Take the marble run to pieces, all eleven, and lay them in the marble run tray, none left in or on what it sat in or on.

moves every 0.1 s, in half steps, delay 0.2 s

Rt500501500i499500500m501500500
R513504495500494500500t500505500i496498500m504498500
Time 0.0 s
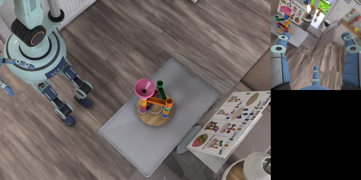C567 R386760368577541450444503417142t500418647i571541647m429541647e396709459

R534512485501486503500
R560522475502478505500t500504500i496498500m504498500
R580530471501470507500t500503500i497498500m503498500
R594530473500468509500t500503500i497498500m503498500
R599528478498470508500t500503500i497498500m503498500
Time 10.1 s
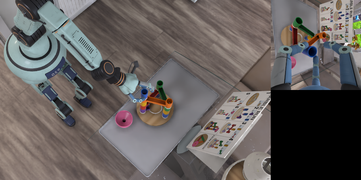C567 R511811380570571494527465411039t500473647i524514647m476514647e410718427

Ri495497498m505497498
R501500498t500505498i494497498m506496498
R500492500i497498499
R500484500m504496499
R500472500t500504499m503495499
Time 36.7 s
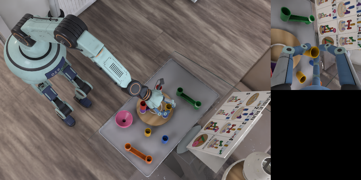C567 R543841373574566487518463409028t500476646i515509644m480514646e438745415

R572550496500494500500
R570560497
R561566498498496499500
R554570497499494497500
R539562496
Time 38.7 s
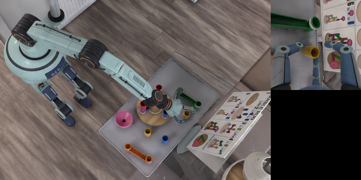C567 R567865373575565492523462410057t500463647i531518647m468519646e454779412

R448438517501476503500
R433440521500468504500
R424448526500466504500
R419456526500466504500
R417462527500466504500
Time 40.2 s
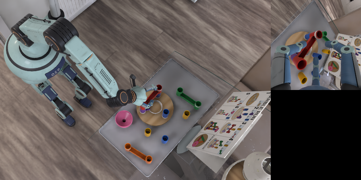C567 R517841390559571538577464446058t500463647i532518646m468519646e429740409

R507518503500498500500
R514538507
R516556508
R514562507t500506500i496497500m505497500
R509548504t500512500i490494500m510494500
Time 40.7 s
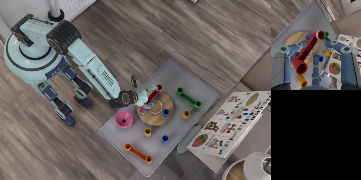C567 R520848391559571539577465447058t500463647i532518646m468519646e433745407

R502526501t500512500m510494500
Rt500512500i490495500m510494500
R500502500t500511500i490494500m510494500
Rt500502499i498499499m503498499
Rt500504498i495497498m506496497
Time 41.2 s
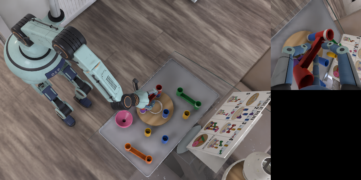C567 R521855392559571539577465447030t500478647i520512646m480512647e436749406

hold
R500498500t500507498i495497498m506495497
R500492500m505496498
R498486499m505495498
R498474499t500505498
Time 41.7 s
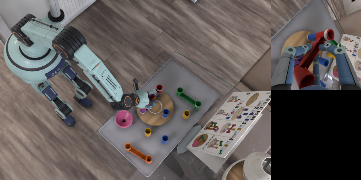C567 R521854392559571539577465447023t500480646i514508644m482512646e435749406

R500464500
R500472500
hold
hold
hold
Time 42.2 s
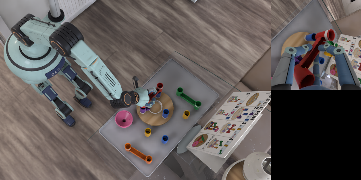C567 R521849392559571539577465447022t500480646i513508644m482512646e433746407

R503502526500504500500
R509502557500508500500
R518504584500514500500m505493498
R528508595500516500500
R539514596500516500500
R548522591500516500500
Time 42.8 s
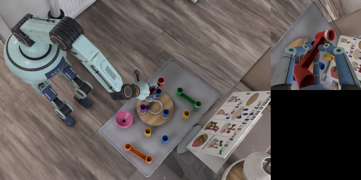C567 R524849405562571534573465441022t500480646i513508644m482512646e435741416

R558530583500516500500
R564540570500516500500
R566554557500518500500
R559564543500516500500
R541566526
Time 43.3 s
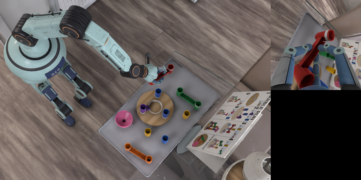C567 R538858427566571525563465431022t500480646i513508644m482512647e446747428

R522558510
R509540500
R504524497t500503499m503495498
R501512498t500501499m501498499
R499506497t500499500i501501500m499501500
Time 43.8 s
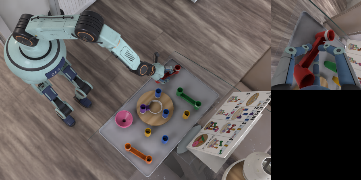C567 R546872432567571521560465428022t500480646i513508644m482512647e453758429

Rt500497500i503502500m497502500
Rt500495500i505503500m495502500
Rt500484500i515509502m486507500
Rt500486500i515509502m488506500
Rt500490500i513507502m491504500
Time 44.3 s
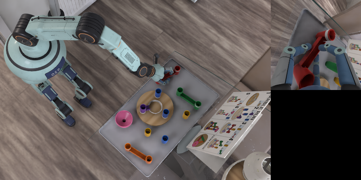C567 R546873432567571521560465428030t500475646i517510644m478513647e454758429

Ri507504501
R500496500m499500500
R498476499i502501501
R496452494500502500500
R485430475501504498500
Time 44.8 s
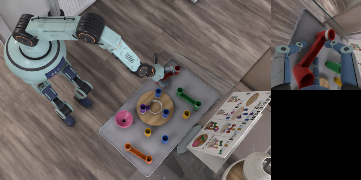C567 R546873432567571521560465428057t500463646i531518646m468518647e453757429

R471420458501504498500
R461424442501504498500
R457442431501504498500
R452464422501506498500
R450484419501506498500
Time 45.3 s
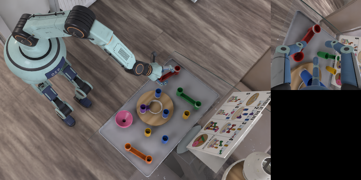C567 R539854421569570519556464426058t500463646i532518647m468518647e441742425

R456502429
R467512443500504500500
R482510467
hold
hold
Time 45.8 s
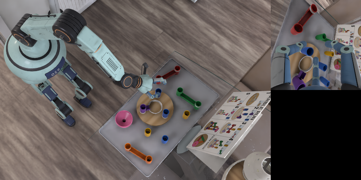C567 R528852402571569516553464423058t500463646i532518647m468518647e436741418

hold
R513526501
R524548505t500506500i495497500m505497500
R521548503t500512500i489494500m511494500
R508528502t500512500
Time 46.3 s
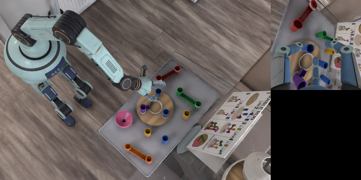C567 R530856402571569516553464423058t500463646i532518647m468518647e439745417

R500512500
Rt500504499i495497498m505497498
Rt500504499i494497498m506496498
Rt500505499i494497498m506496498
R500494500t500505499
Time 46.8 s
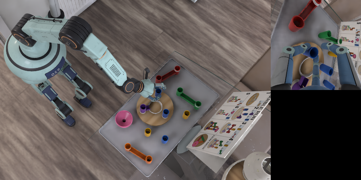C567 R532861403571569516553464423034t500475646i521512646m478513646e441748416

R500486500
R500472500m505495498
R501464498
R498474499
hold
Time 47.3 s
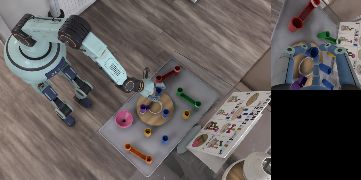C567 R532857403571569516553464423029t500476647i516510645m479514647e439745417

R500500500
hold
R504498502t500504498m503494498
R519488516
R538478531
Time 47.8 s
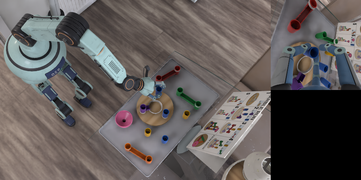C567 R532855403571569516553464423029t500476647i516510645m479514647e439744418

R560474546
R577474552500502500500
R591484547
R600494536
R600512523499502497500
